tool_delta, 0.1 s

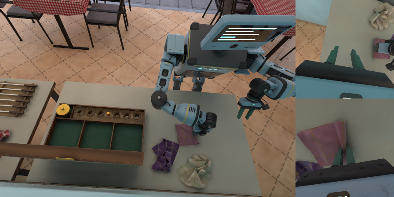R 383 1001 321, -8 100 -5, 99 9 6, 11. L 623 822 370, -2 89 -45, -100 0 5, 40. Base. Camera 1022, 5 86 50, 100 -6 0

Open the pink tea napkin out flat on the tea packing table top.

R500493487498500500495 B500500500
